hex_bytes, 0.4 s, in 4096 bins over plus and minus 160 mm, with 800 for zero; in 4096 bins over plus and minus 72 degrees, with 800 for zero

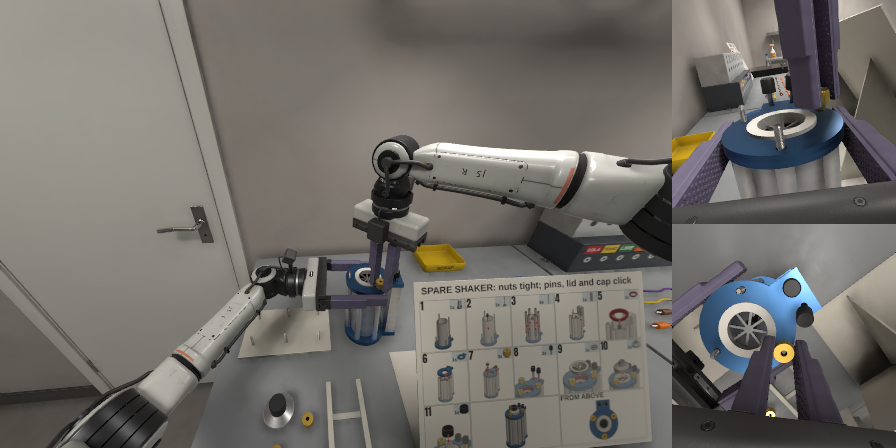R 95 339 362, 0 100 0, 74 0 -67, 20. L 95 373 398, 100 0 1, 1 0 -100, 100. Base. Camera 537, 0 48 88, 100 0 0

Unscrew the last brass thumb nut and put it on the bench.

8027F87FD8028032B4EB28008008008008008004AE800800800
